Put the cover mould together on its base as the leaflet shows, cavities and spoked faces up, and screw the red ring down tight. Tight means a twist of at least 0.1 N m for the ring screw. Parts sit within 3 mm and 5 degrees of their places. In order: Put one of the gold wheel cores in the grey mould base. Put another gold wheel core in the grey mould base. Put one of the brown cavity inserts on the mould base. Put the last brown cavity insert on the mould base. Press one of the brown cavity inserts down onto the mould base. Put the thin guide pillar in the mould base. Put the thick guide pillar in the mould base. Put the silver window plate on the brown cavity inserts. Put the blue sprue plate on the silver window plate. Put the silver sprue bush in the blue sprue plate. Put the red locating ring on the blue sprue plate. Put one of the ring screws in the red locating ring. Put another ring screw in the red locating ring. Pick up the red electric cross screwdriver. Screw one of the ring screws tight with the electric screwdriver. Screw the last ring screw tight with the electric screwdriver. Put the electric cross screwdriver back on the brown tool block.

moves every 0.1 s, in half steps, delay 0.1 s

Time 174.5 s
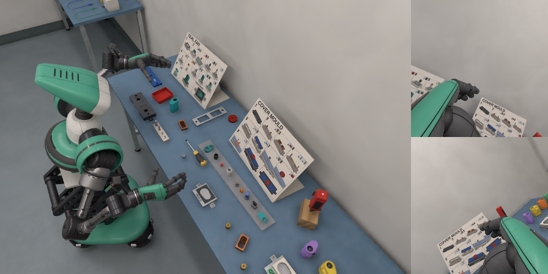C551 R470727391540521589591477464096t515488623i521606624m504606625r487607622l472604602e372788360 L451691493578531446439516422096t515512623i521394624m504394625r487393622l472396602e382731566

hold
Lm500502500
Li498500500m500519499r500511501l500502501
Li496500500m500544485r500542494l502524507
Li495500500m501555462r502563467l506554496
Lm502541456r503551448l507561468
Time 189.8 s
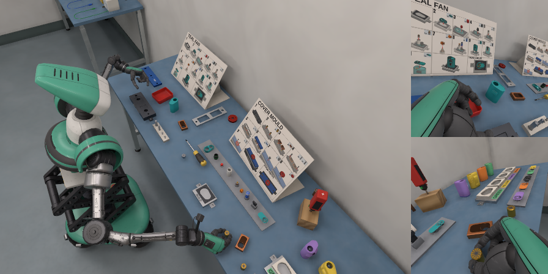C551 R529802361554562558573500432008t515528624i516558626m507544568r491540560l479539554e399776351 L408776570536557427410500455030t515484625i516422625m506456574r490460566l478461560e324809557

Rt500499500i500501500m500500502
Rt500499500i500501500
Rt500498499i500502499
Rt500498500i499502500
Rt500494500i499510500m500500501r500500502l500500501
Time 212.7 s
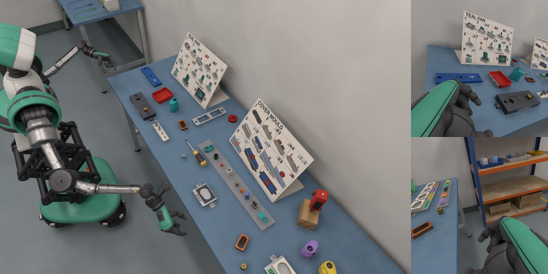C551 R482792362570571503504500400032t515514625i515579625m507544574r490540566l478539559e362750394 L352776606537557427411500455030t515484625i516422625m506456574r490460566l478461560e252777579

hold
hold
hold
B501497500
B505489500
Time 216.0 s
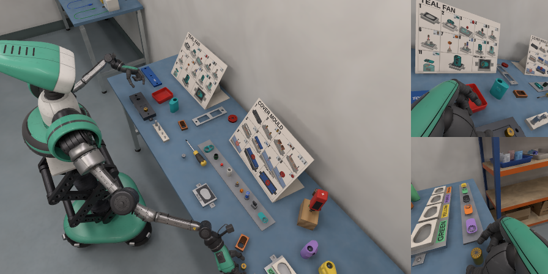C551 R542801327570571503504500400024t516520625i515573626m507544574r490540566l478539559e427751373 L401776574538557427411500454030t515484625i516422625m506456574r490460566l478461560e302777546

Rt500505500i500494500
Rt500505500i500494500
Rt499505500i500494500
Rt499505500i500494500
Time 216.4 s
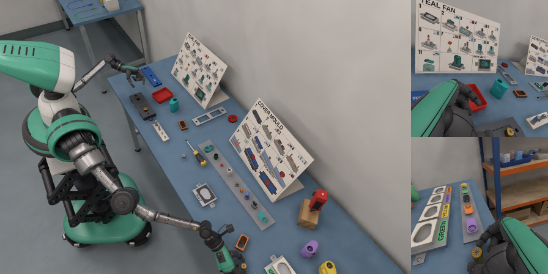C551 R542801327570571503504500400016t516525625i515567626m507544574r490540566l478539559e427751373 L401776574538557427411500454030t515484625i516422625m506456574r490460566l478461560e302777546

Rt499506500i500494500
Rt500505500i500500499
Rt501502499i501496499
Rt501507497i502490497m500500499r500500499l501500499
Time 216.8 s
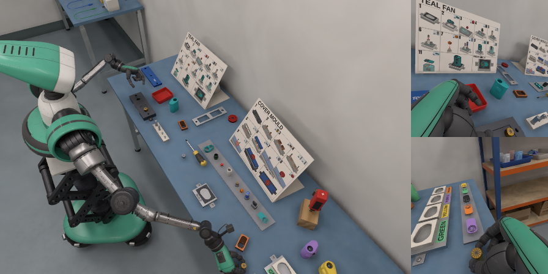C551 R542801326570571503504500400009t515530625i515564626m507544574r490540566l478539559e427751373 L401776574538557427411500454030t515484625i516422625m506456574r490460566l478461560e302777546

Rt501512496i502484496m500500497r500500497l501500497
Rt501515496i502484495
Rm500500497r500500497
Rm500500497r500500497l500500498
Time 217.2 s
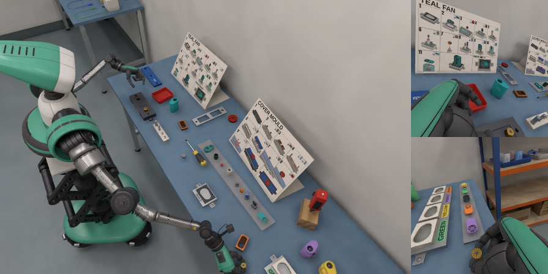C551 R542801327570571503504500400008t515530624i515561625m507544571r490540563l479539556e427751373 L401776574538557427411500454030t515484625i516422625m506456574r490460566l478461560e302777546

Rm500500497l500500498
Rm500500497r500500497l500501498
Rt501511497i502489497
Rt500504499i500496499m500500501r500500501l501500500
Rt500499500i500501500l500499501
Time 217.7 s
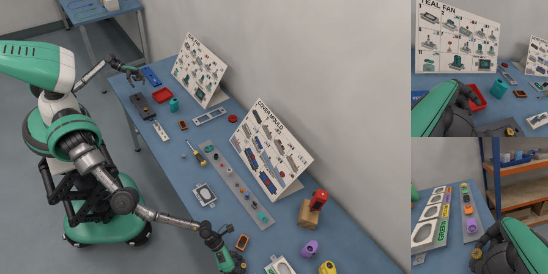C551 R542801327570571503504500400008t515530624i515562626m507544567r490540559l479540554e427751373 L401776574538557427411500454030t515484625i516422625m506456574r490460566l478461560e302777546

Ri500501500
Rt500498500i500501500
Rt500498500i500502500
Rt500494500i500506500m500500501r500500501l500500501
Rt500496500m500500502r500500502l500500502
Rt500498500m500499503r500501503l501499502
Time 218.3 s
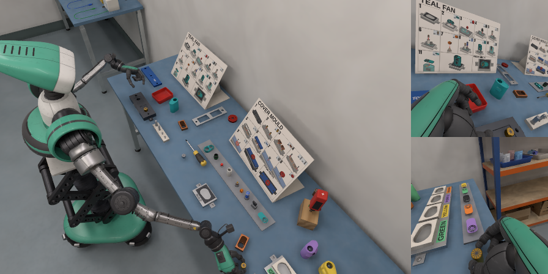C551 R542801327570571503504500400014t515526625i515565626m507544569r490540561l478539555e427751373 L401776574538557427411500454030t515484625i516422625m506456574r490460566l478461560e302777546

Rm499499503r500501503l501499502
Rm499500502r500500502l500500502
Rm500500502r500500502
hold
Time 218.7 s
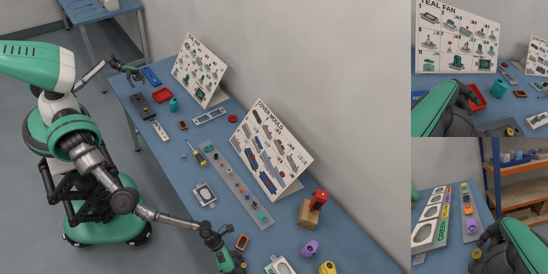C551 R542801327570571503504500400017t515524625i515570626m506543573r490540566l478539559e427751373 L401776574538557427411500454030t515484625i516422625m506456574r490460566l478461560e302777546

R498502498m500500501l501500501
R494506499500500498500t500503500i499495500
Rt500506500i500493500
R498502498i500493500
Rt500505500i501492500
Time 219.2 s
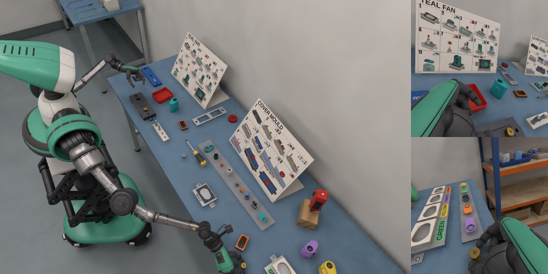C551 R541802326571570503504500400013t515527625i515566626m506543574r490540566l479539559e426752373 L401776574538557427411500454030t515484625i516422625m506456574r490460566l478461560e302777546

Rt501500500i501492500
Rt501504499i501495498
Rt501510497i501491496m500500498r500500498l500501499
Rt502517495i502488495m500500497r500500497l500500497
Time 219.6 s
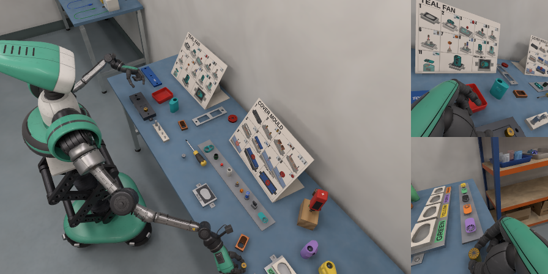C551 R541801326571570503504500400010t515527625i516560627m506544574r490540566l479539559e426751373 L401776574538557427411500454030t515484625i516422625m506456574r490460566l478461560e302777546

Rt501517495i502486495m500500497
Rm500500497r500500497l501500497
Ri502485495m500500497r500500497
Rt502515496m500500497l501501498
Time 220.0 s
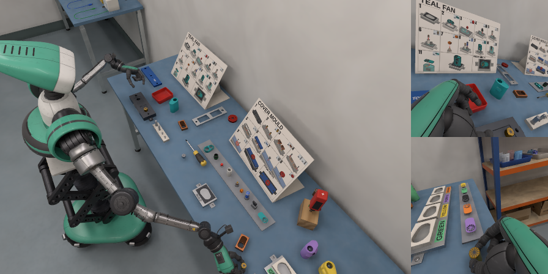C551 R541801326571570503504500400008t514529624i515561626m506544570r491540562l479539556e426751373 L401776574538557427411500454030t515484625i516422625m506456574r490460566l478461560e302777546

Rm500500497r500500497l500500498
hold
Rm500500497r499500497l500500498
hold
Rm500500497r500501498l500501498
hold
R498490502 L494500505
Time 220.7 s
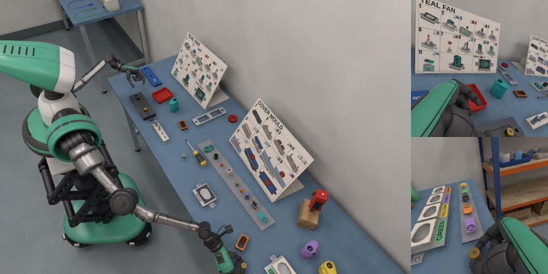C551 R541801326571570503504500400008t514529624i515560626m506544565r490540558l479540552e426751373 L401776574538557427411500454030t515484625i516422625m506456574r490460566l478461560e302777546

R498474504500498500500m500501498r499501499l500501499 L485500516
R498460522500494500500 L473498529
R495458551500486500500 L460498542
R494458577500480500500r500502499l500501500 L453498549
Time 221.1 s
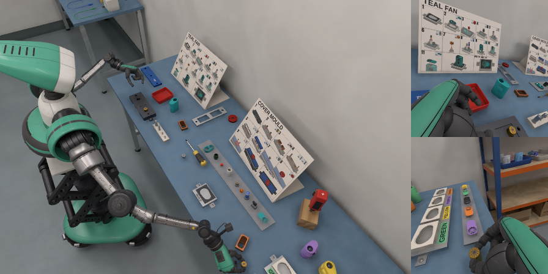C551 R541797328571570504505500400008t514529624i515561626m506545563r490542556l478541551e424751370 L399776577538557427411500454030t515484625i516422625m506456574r490460566l478461560e301776546

R495460595500476500500e469492467 L451500553
R498462605500472500500 L455500551
R499464609502470500500 L460500542
R497464609502470500500 L467498533
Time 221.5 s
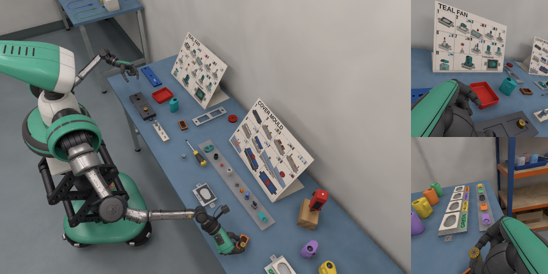C551 R541789346570570514521499402008t514529624i515560626m506545562r490543556l478542551e417750364 L390776587538557427411500454030t515484625i516422625m506456574r490460566l478461560e299773549

R497464609500472500500 L475498527
R497464609500472500500e501488494 L484498518
R499462609502470500500e506484495 L493500509
R493466609502470500500e506486495
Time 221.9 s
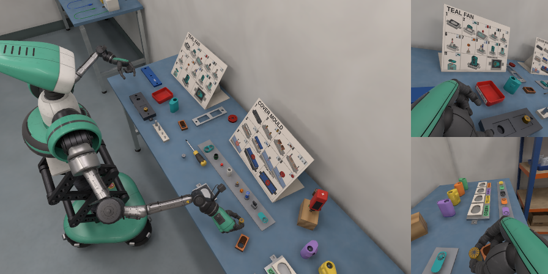C551 R541783369565571527539499408008t514529624i515560626m506545562r490543556l478542551e416749362 L384776593538557427411500454030t515484625i516422625m506456574r490460566l478461560e298772551

R485470608500468500500
R473476607500468500500
R464480604500466500500
R454486601502466500500e489494489
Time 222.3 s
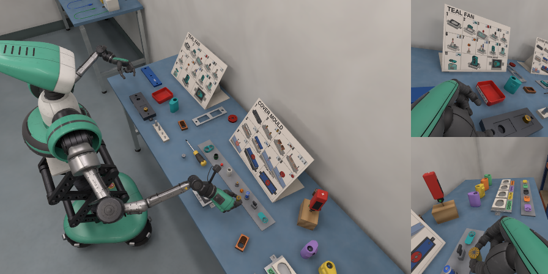C551 R537776395557571542560499420008t514529624i515560626m506545562r490543556l478542551e416748361 L384776593538557427411500454030t515484625i516422625m506456574r490460566l478461560e298771552

R447490598502464500500e486490485
R441494594502464500500
R439498595500464500500
R439498593500464500500
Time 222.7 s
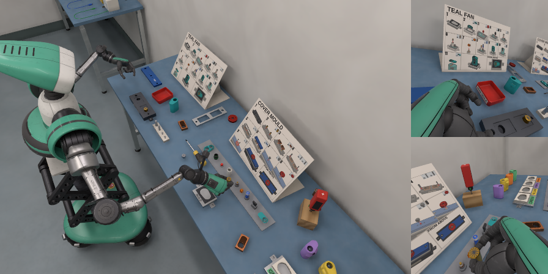C551 R527775415545571555578500437008t514530624i515560626m506545562r490543556l478542551e413747359 L384776593538557427411500454030t515484625i516422625m506456574r490460566l478461560e298771552

R439498595500464500500e497490492
R437498595502464500500t503515495i502486495e504486496
R437498595502466500500e508486497
R437498595502466500500
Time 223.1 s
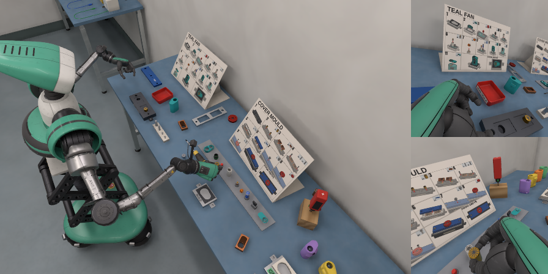C551 R516775433532571563589499455008t515530624i515560626m506545562r490543556l478542551e412746358 L384776593538557427411500454030t515484625i516422625m506456574r490460566l478461560e298772552

R439498595500464500500
R439496597500464500500
R437496597500464500500
R438496599500464500500
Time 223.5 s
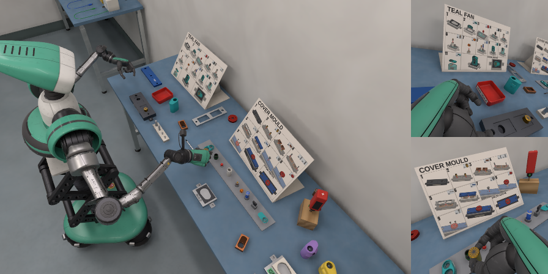C551 R503775452516571569597500478008t515530624i515561626m506545562r490543556l478542551e416744360 L384776593538557427411500454030t515484625i516422625m506456574r490460566l478461560e298772552

R438496599500464500500
R439496597502464500500
R437496597502464500500
R438496599502464500500
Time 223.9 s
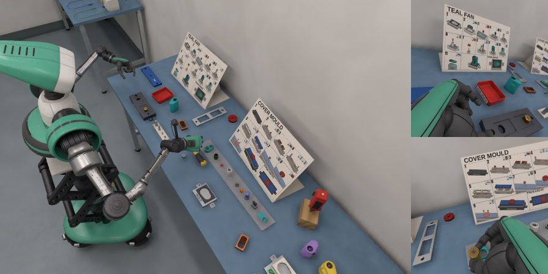C551 R488775475497571570600500505008t515530624i515561626m506545562r490543556l478542551e422749368 L384776593538557427411500454030t515484625i516422625m506456574r490460566l478461560e298772552

R438496599500464500500
R440496599500464500500
R440496599500466500500
R438498599500466500500
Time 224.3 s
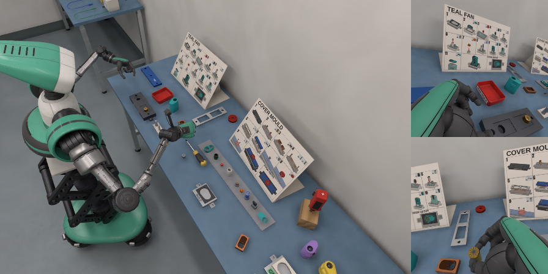C551 R477775492481571568596500526008t515530624i515561626m506545562r490543556l478542551e426755377 L384776593538557427411500454030t515484625i516422625m506456574r490460566l478461560e298772552

R438498599500464500500
R437496597502464498500
R437496597502466498500e520512582
R435500595500466500500
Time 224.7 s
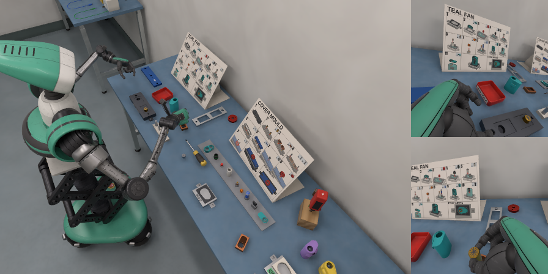C551 R465775512465571561587500549008t515530624i515561626m506545562r490543556l478542551e431761393 L384776593538557427411500454030t515484625i516422625m506456574r490460566l478461560e298772552

R431502591500466500500
R424508588500466500500
R420512582500468500500
R415516577500468500500
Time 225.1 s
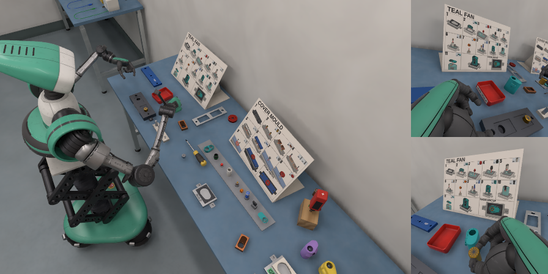C551 R450776531451571551573500569008t515530624i515561626m506545562r490543556l478542551e434763410 L384776593538557427411500454030t515484625i516422625m506456574r490460566l478461560e298771551

R412520569502468498500
R408522565502470500500
R408524563500470500500
R406526562500470500500t501514496
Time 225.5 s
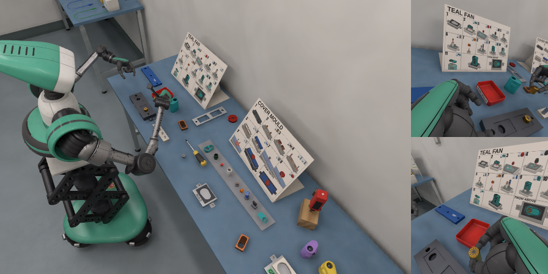C551 R433781546441571539556500583008t516530624i515561626m506545562r490543556l478542551e432764426 L384776593538557427411500454030t515484625i516422625m506456574r490460566l478461560e298771551

R406526562500470498500
R409524559500472498500
R417522555500474500500
R428520547502478500500
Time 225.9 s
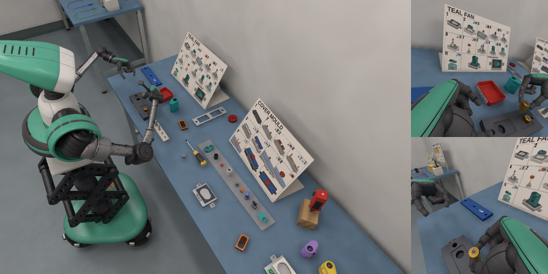C551 R411787560434571524534501594008t515530624i515561626m506545562r490543556l478542551e425764444 L384776593538557427411500454030t515484625i516422625m506456574r490460566l478461560e298771552

R440520540502482500500
R455522529500486500500e484488538
R474528517500492500500e498486522
R491522507e505488510
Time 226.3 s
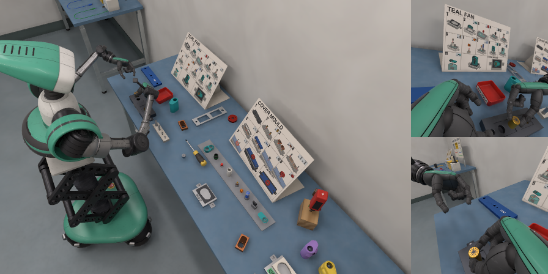C551 R401791567431570516523500597008t515530624i515560626m506545562r490543556l478542551e421762452 L384776593538557427411500454030t515484625i516422625m506456574r490460566l478461560e298771552

R498512502500500500500e502496502
hold
hold
hold
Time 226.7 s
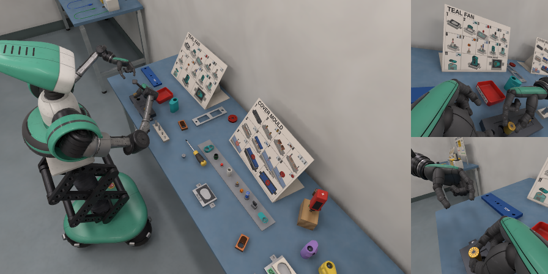C551 R399794568431571515522500598008t515530624i515560626m506545562r490543556l478542551e422761453 L384776593538557427411500454030t515484625i516422625m506456574r490460566l478461560e298771552

hold
R500498498
R504502500502500502500
R510508503505500506500e498500500
R515512507507500505500e498498502
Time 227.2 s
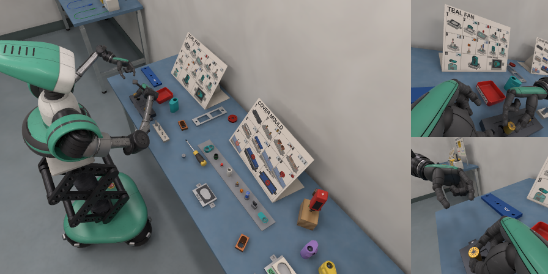C551 R400794568430570516522500598008t515530624i515560626m506545562r490543556l478542551e422761453 L384776593538557427411500454030t515484625i516422625m506456574r490460566l478461560e298771552

R513514507507500505500e500496504
R508514503
hold
hold
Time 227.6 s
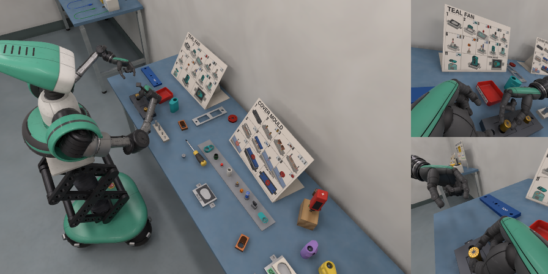C551 R402797569428567518522497597008t515530624i515560626m506545562r490543556l478542551e422761454 L384776593538557427411500454030t515484625i516422625m506456574r490460566l478461560e298771551

hold
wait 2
R502498500
hold
hold
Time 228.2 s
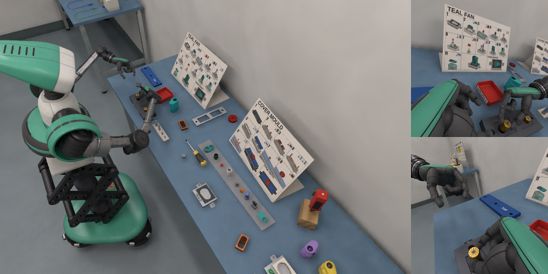C551 R403797569428567518522497597008t515530624i515560626m506545562r490543556l478542551e422761454 L384776593538557427411500454030t515484625i516422625m506456574r490460566l478461560e298771551

R500500498
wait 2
R500500500
R500502502498500502500e503494506
R500506502e505490506
R500508500e504492504
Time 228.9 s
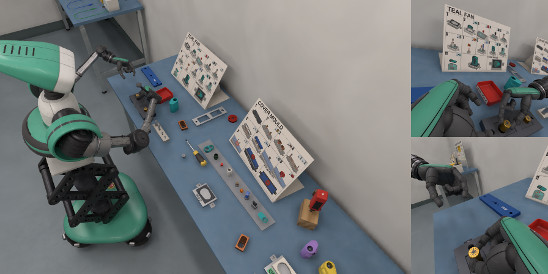C551 R403798569428567518522498597008t515530624i515560626m506545562r490543556l478542551e422761454 L384776593538557427411500454030t515484625i516422625m506456574r490460566l478461560e298771552

R498510500e504494502
R498512500e504496504
R500512500e504496504
R500512498e502496502
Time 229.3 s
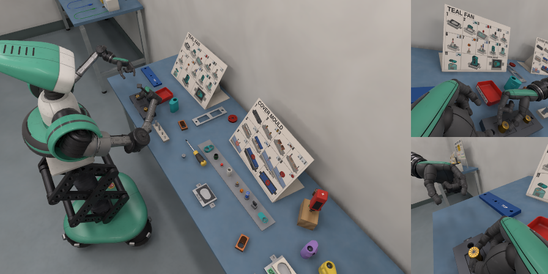C551 R403800569428567518522498597008t515530624i515560625m506545562r490543556l478542551e423759455 L384776593538557427411500454030t515484625i516422625m506456574r490460566l478461560e298771552

R498514498e502498504
R496516500e500498504
R498510500e500498504
R498506498500498500500t499514496i502485495e500498502
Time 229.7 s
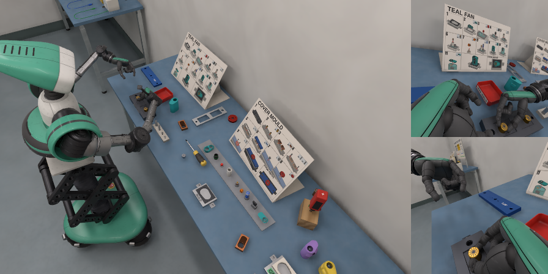C551 R403802569428567518523498597008t516530624i515560625m506545562r490543556l478542551e423758455 L384776593538557427411500454030t515484625i516422625m506456574r490460566l478461560e298771552

hold
hold
R500500500
hold
hold
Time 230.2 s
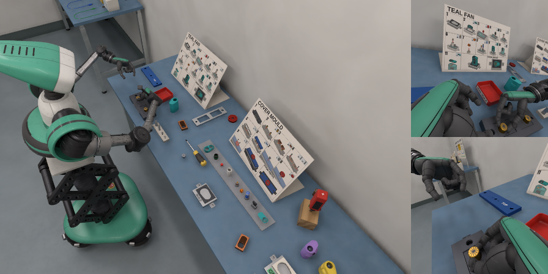C551 R403802569427567517522498598008t516530624i515561626m506545562r490543556l478542551e423758455 L384776593538557427411500454030t515484625i516422625m506456574r490460566l478461560e298771552

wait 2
L500500500
R498500498
R500498500e486516497
Re472528499
